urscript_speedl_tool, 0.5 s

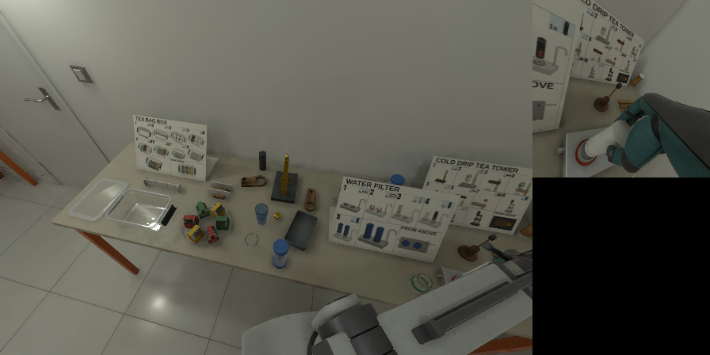R 728 728 262, 0 100 0, 84 0 54, 31, tips 16 21 122, 24 68 123, 7 67 123, -8 29 64, -17 31 56. Base. Head -2 48. Camera 914, 0 74 67, 100 0 0

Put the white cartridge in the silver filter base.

speedl(in_tool([-0.003, -0.001, 0.060, 0.00, 0.00, 0.00]), a=5)
rq_move(211)
set_thumb([0.002, -0.002, 0.000])
set_index([0.000, 0.000, 0.000])
set_middle([-0.002, 0.002, 0.000])
set_ring([0.000, 0.000, 0.000])
set_little([0.000, 0.000, 0.000])
set_base([0.000, 0.000, 0.000])
set_head([0.00, 0.00])
